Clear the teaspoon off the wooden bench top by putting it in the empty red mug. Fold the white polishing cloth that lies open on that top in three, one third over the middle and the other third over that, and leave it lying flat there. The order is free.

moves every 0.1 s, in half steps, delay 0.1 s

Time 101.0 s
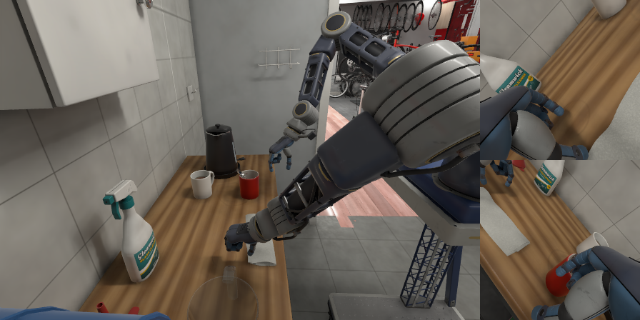C525 R536601438504599485401502486032t512509604i513569606m506537562r492534555e592490487 L498623365491598516595513472032t512491604i513430605m506463562r492467556e554517307

hold
hold
L502502500
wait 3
L502502502
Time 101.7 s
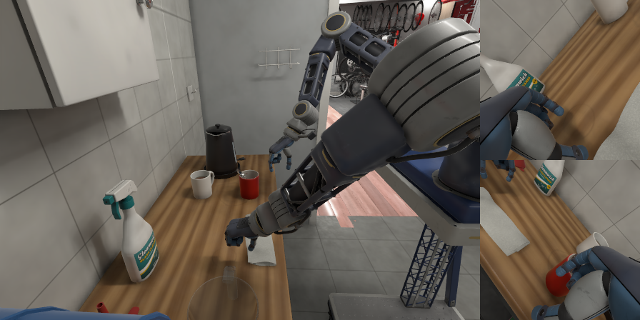C525 R536601438504599485401502486032t512509604i513569606m506537562r492534555e592490487 L498620365491598516595513472032t512491604i513430605m506463562r492467556e555514307

hold
hold
hold
L518474491501500496500
L536450479499500492500
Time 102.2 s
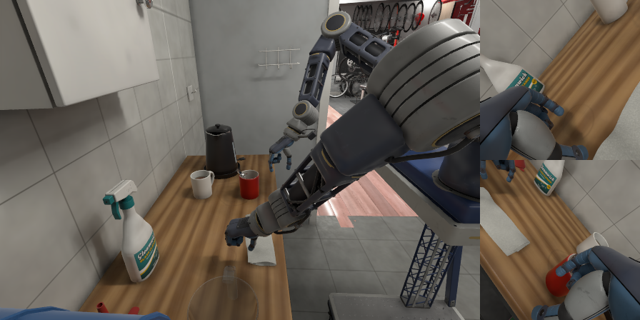C525 R536601438504599485401502486032t512509604i513569606m506537562r492534555e592490487 L498620365491598516595513472032t512491604i513430605m506463562r492467556e554514307

L545446471499500492500
L554454468500500490500e544438481
L561460463500500488500e549444475
L565466462498500489500
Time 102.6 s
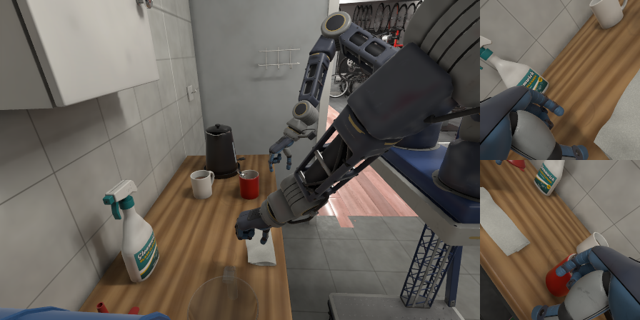C525 R536601438504599485401502486032t512509604i513569606m506537562r492534555e592490487 L508609360497599515596507472032t512491604i513430605m506463562r492467556e562500304

L567470460500500490500
L563474462500500490500
L538484476
L513496492
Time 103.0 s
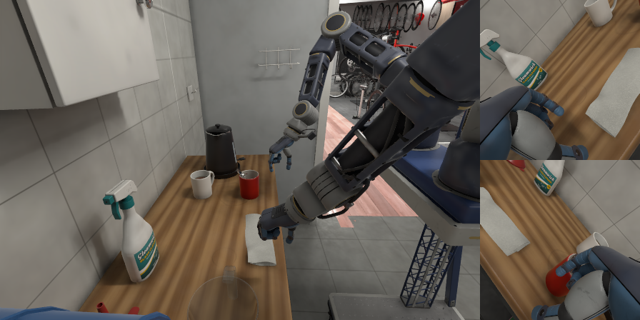C525 R536601438504599485401502486032t512509604i513569606m506537562r492534555e592490488 L522602351505599515596500472032t512491604i513430605m506463562r492467556e573489300

hold
hold
hold
hold
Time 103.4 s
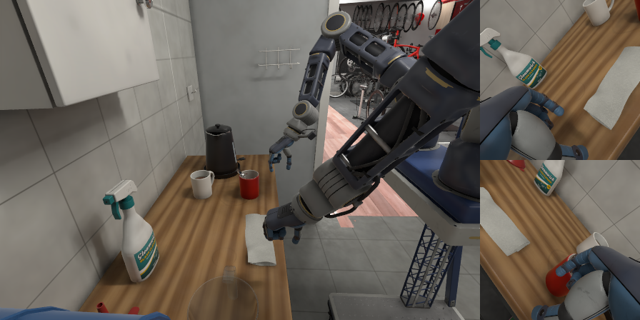C525 R536601438504599485401502486032t512509604i513569606m506537562r492534555e592490487 L523601350506599515596499472032t512491604i513430605m506463562r492467556e574488299

hold
hold
hold
hold
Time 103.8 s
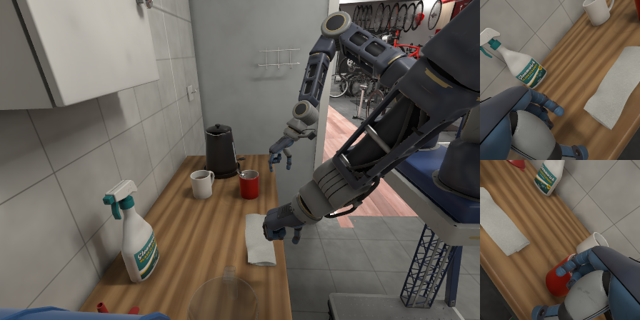C525 R536601438504599485401502486032t512509604i513569606m506537562r492534555e592490487 L523601350506599515596499472032t512491604i513430605m506463562r492467556e574488299

hold
hold
hold
hold
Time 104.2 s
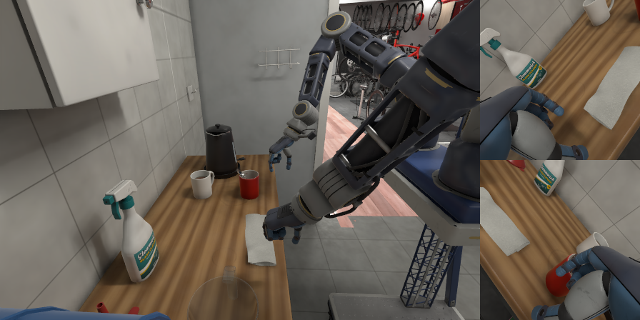C525 R536601438504599485401502486032t512509604i513569606m506537562r492534555e592490487 L523601350506599515596499472032t512491604i513430605m506463562r492467556e574488299

done
